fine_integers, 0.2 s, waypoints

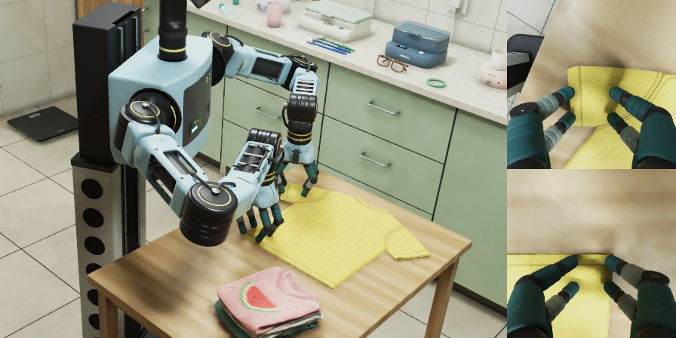R 304 -108 821, 0 -1 -100, -89 45 0, 31, tips 19 -23 131, 19 24 131, -19 24 131, -19 -24 131. L 344 112 823, 0 0 -100, 100 10 0, 40, tips 19 29 131, 19 -28 131, -19 -28 131, -19 28 131. Base. Camera 604 -1472 1766, -20 85 -49, 96 26 7
30385,-10793,82055,16482,-26682,54,3100,1859,-2349,13057,1857,2370,13106,-1857,2372,13106,-1857,-2404,13085,34391,11237,82296,21095,23248,52,4009,1854,2858,13118,1857,-2771,13117,-1857,-2843,13120,-1857,2843,13122,0,0,0

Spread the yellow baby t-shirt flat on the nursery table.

30383,-10792,81963,16478,-26675,76,3140,1859,-2356,13053,1857,2384,13081,-1857,2385,13081,-1857,-2343,13116,34423,11248,82226,21100,23253,42,4035,1855,2869,13122,1857,-2730,13115,-1857,-2861,13129,-1857,2860,13131,-4,0,0
